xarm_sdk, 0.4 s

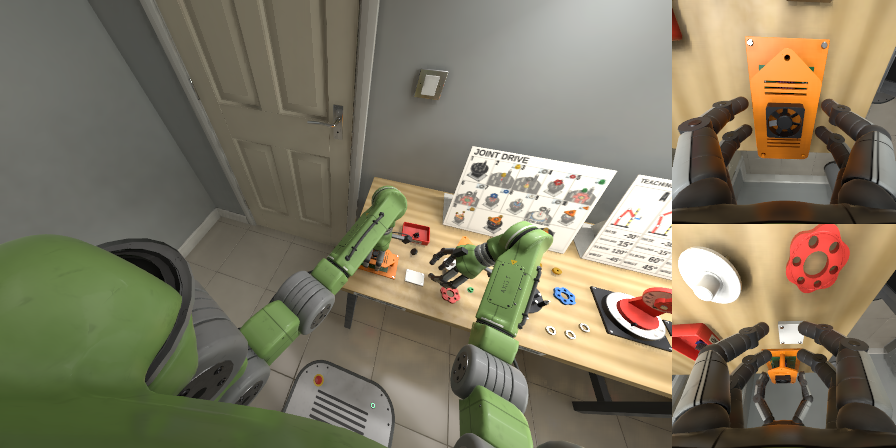R 517 -161 61, -1 46 -89, -100 -3 0, 31, tips 19 -24 147, 18 24 146, -18 23 146, -18 -23 147. L 519 41 46, 1 0 -100, -100 -4 -1, 81, tips 18 49 147, 18 -48 147, -18 -47 147, -18 48 147. Base. Camera 104 26 710, 58 22 -79, 35 -94 0
right.set_servo_cartesian([516.7, -160.7, 61.3, -179.7, 27.2, -88.3])
right.set_gripper_position(211)
right.move_thumb(18.6, -23.7, 146.5)
right.move_index(18.4, 23.7, 146.5)
right.move_middle(-18.4, 23.3, 146.2)
right.move_ring(-18.4, -23.4, 146.6)
left.set_servo_cartesian([518.6, 40.6, 46.0, -179.7, 0.2, -87.8])
left.set_gripper_position(546)
left.move_thumb(18.4, 49.2, 146.6)
left.move_index(18.4, -47.9, 146.9)
left.move_middle(-18.4, -47.4, 146.8)
left.move_ring(-18.4, 47.9, 146.7)
base.move(0.0, 0.0, 0.0)

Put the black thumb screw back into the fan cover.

right.set_servo_cartesian([516.7, -160.7, 61.3, -179.7, 27.1, -88.3])
right.move_index(18.4, 23.6, 146.5)
right.move_middle(-18.4, 23.0, 146.2)
right.move_ring(-18.4, -23.1, 146.2)
left.set_servo_cartesian([518.7, 40.8, 53.4, -179.7, 0.2, -87.8])
left.set_gripper_position(573)
left.move_thumb(18.4, 50.3, 146.6)
left.move_index(18.4, -50.9, 146.7)
left.move_middle(-18.4, -50.2, 146.7)
left.move_ring(-18.4, 50.6, 146.7)
base.move(0.2, -0.1, 0.0)
